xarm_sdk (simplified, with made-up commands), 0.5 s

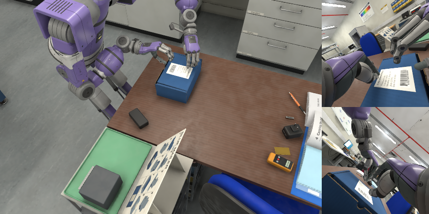R 349 86 882, 75 1 -66, 64 21 74, 36, tips 14 22 124, 21 73 126, 4 72 125, -13 73 122. L 447 112 858, 12 -34 -93, -59 73 -34, 0, tips 15 -47 122, 21 -53 125, 4 -48 124, -13 -51 122. Base. Camera 768 -765 1771, -29 52 -80, 90 44 -4
right.set_servo_cartesian([349.2, 85.7, 881.8, 131.6, 8.5, 98.5])
right.set_gripper_position(318)
right.move_thumb(14.5, 21.5, 124.4)
right.move_index(20.8, 72.5, 125.6)
right.move_middle(4.0, 72.4, 125.2)
right.move_ring(-13.0, 73.2, 121.8)
left.set_servo_cartesian([447.4, 112.0, 857.8, -159.8, -6.6, -143.8])
left.set_gripper_position(0)
left.move_thumb(14.7, -47.3, 122.4)
left.move_index(21.0, -53.2, 125.5)
left.move_middle(4.5, -48.5, 124.3)
left.move_ring(-12.6, -51.1, 122.1)
base.move(0.0, 0.0, 0.0)

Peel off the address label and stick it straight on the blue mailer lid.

right.set_servo_cartesian([369.8, 80.9, 882.0, 151.3, 7.2, 103.9])
right.set_gripper_position(320)
right.move_thumb(14.6, 21.1, 124.4)
right.move_index(20.7, 72.9, 125.5)
right.move_middle(4.0, 72.6, 125.2)
right.move_ring(-13.0, 73.4, 121.8)
left.set_servo_cartesian([420.4, 172.1, 850.0, -159.9, -6.7, -143.8])
left.set_gripper_position(2)
left.move_thumb(18.8, -71.9, 108.8)
left.move_index(19.9, -35.2, 117.1)
left.move_middle(4.7, -42.5, 121.0)
left.move_ring(-12.6, -51.9, 122.0)
base.move(0.1, 0.1, 0.0)
